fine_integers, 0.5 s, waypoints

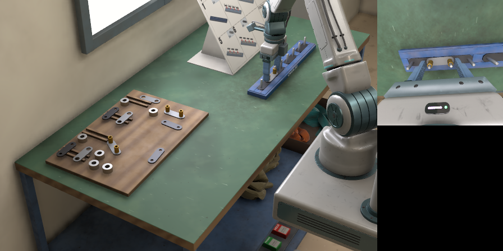R 446 -354 44, 0 0 -100, 1 -100 0, 74. Base. Camera -254 1257 1058, 44 -69 -58, -85 -53 -2
44582,-35384,4425,-31396,-170,59,7423,0,0,0

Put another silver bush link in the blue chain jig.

44740,-34695,8425,-31433,-176,99,7423,11,-1,4
